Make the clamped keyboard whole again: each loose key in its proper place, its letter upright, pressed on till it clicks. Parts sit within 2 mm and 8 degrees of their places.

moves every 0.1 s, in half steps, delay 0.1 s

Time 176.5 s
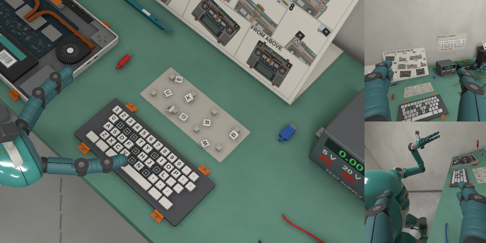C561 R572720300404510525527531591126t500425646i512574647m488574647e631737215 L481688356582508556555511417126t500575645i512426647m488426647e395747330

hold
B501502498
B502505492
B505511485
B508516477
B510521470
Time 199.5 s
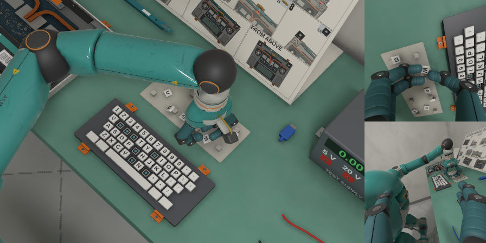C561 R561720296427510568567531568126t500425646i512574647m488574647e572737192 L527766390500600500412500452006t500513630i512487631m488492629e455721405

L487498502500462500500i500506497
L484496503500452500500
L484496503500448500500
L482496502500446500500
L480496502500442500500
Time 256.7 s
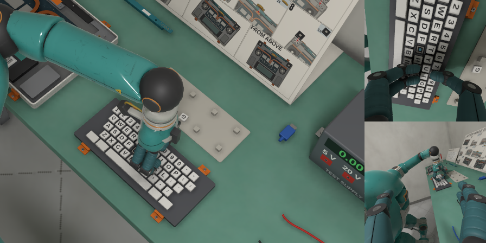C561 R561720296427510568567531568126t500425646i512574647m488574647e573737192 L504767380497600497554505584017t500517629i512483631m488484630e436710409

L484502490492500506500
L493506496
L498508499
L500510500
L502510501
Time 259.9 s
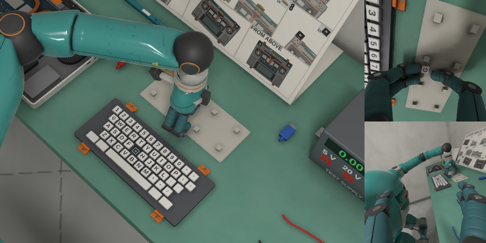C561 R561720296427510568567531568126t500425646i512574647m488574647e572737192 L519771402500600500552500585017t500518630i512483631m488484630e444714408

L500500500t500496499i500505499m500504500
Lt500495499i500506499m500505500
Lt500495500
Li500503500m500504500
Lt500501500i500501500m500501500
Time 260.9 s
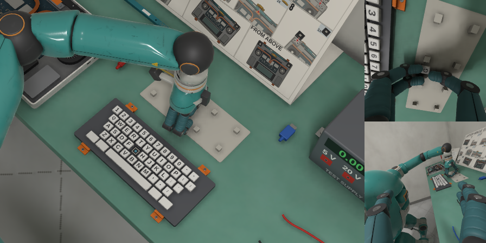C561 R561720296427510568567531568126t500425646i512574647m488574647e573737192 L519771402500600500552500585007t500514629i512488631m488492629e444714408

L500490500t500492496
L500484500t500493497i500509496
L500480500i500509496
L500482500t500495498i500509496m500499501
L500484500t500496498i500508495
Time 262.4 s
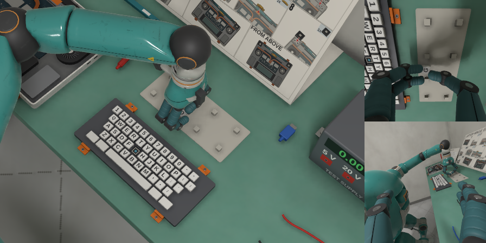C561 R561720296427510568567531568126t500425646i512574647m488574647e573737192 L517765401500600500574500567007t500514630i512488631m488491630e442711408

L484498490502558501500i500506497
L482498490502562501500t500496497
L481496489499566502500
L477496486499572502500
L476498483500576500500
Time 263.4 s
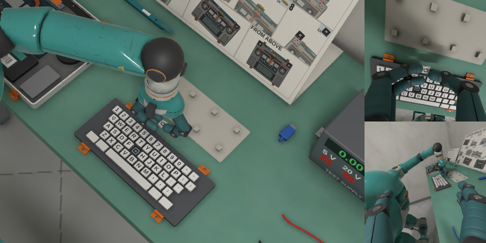C561 R561720296427510568567531568126t500425646i512574647m488574647e573737192 L505764394500600500581500442007t500514630i512488631m488492629e433711409

L474500483500584500500
L475500485500580500500
L475500485499578502500e481494500
L477502486499574502500
L481502487500570500500
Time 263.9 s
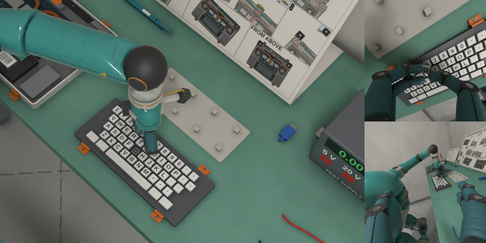C561 R561720296427510568567531568126t500425646i512574647m488574647e573737192 L498764389499600500519500402007t500514630i512488631m488492629e427712409

L483504488498564499500
L482506490497560501500
L486506491500556500500
L488506492500554500500
L489504494500550500500
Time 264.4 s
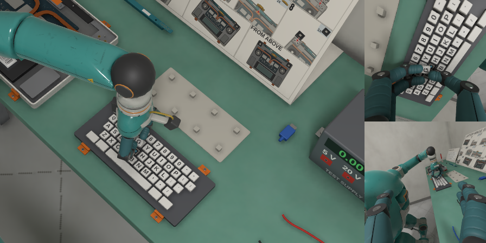C561 R561720296427510568567531568126t500425646i512574647m488574647e573737192 L493766386500600500462499408007t500514630i512488631m488492629e423713409

L489504494500544500500
L495502496500526500500
L498502499
hold
L500500500500500500500
hold
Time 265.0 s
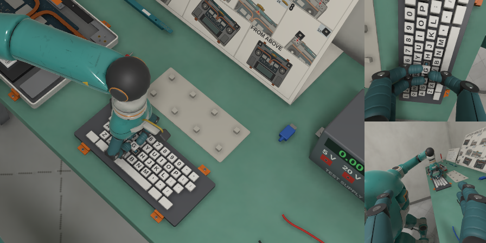C561 R561720296427510568567531568126t500425646i512574647m488574647e573737192 L492766385499600500439499421007t500514630i512488631m488492629e421714409

L503500497
L504502493502498501500
L504504495
L501504496
L501506498
L500508500
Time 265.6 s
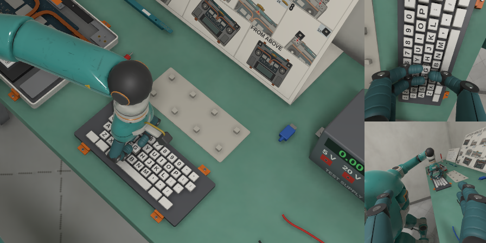C561 R561720296427510568567531568126t500425646i512574647m488574647e573737192 L492767384499600501440500420006t500514630i512488631m488492629e423714409

L500508500e498494499
Lt500497499i500504498e498492499
Lt500499499i500501499
Lt500501500i500499500m500499500
Lt500502500i500498500m500497500
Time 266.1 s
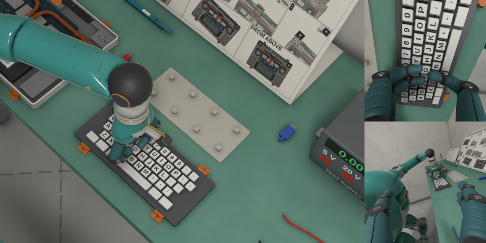C561 R561720296427510568567531568126t500425646i512574647m488574647e573737192 L492768384499600500440500420007t500514630i512488631m488492629e423714409

Lt500504500i500496500m500496500
Li500496500m500493501
Lm500494501
hold
Li500500499
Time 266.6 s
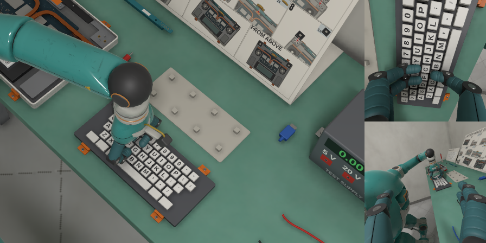C561 R561720296427510568567531568126t500425646i512574647m488574647e573737192 L492768384499600500440500420016t500518630i512484631m488486630e423713409

Lm500499500
Lm500499500
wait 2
L503496503503500497500
L509490505506500494500
L516490510511500493500
L521496513511500491500
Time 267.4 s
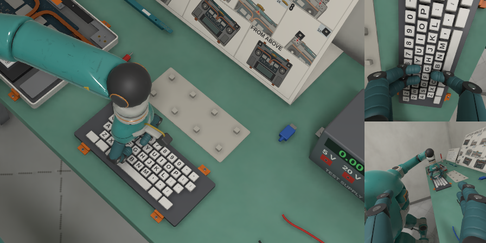C561 R561720296427510568567531568126t500425646i512574647m488574647e573737192 L493767385501600503440503420017t500518630i512484630m488484631e422713409

L514504509
L505506504503500499500
L500508500
L500510500
L500510500
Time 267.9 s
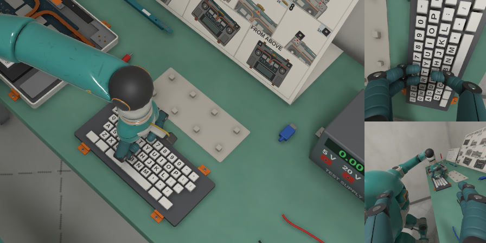C561 R561720296427510568567531568126t500425646i512574647m488574647e573737192 L496768387505600508440510420017t500518630i512484630m488484631e424713409

L500508500
hold
hold
L499494502
L499480502501500498500t500506502i500495500m500495500
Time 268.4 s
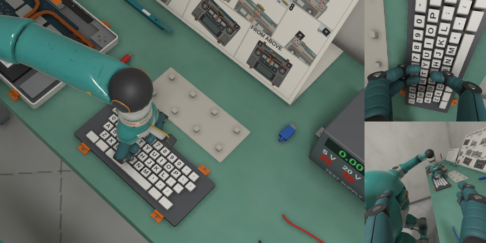C561 R561720296427510568567531568126t500425646i512574647m488574647e573737192 L496768386505600508440509421016t500517628i512484630m488484631e424714409

L500464500506500489500t500514502i500487500m500487500
L499450496511502481500t500518505i500479508m500480508
L500436494515502475500t500518512i500475516m500475516
L502426494517500474500t500524514i500473514m500473514
L503432497515500474500t500525509i500478507m500478507
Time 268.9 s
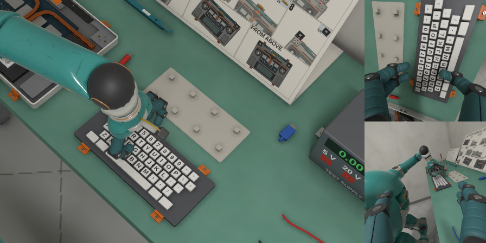C561 R561720296427510568567531568126t500425646i512574647m488574647e573737192 L497756386520597517442525423063t500539639i512458643m488458643e419709408

L503448497512500479500t500529504i500477502m500477502
L501472496506500487500t500519502i500483501m500483501
Lt500511500m500489500
L502500501t500506499i500493499m500493499
hold
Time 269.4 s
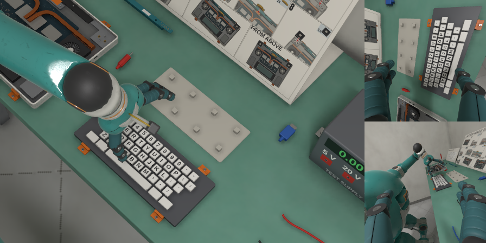C561 R561720296427510568567531568126t500425646i512574647m488574647e573737192 L497746385532592524446539425125t500571646i512430647m488429647e414705407

hold
Li500499500
hold
hold
hold
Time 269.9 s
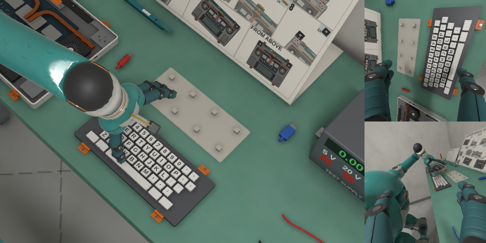C561 R561720296427510568567531568126t500425646i512574647m488574647e573737192 L498746386532592524446538425126t500575645i512426646m488426647e414705407

hold
hold
hold
hold
hold
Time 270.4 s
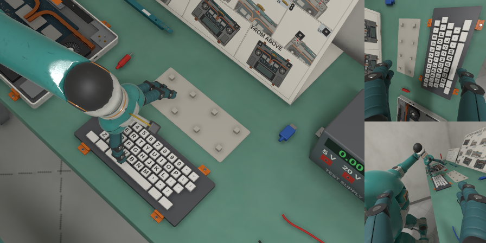C561 R561720296427510568567531568126t500425646i512574647m488574647e573737192 L498746386532592524446538425126t500575645i512426647m488426647e414705407

done
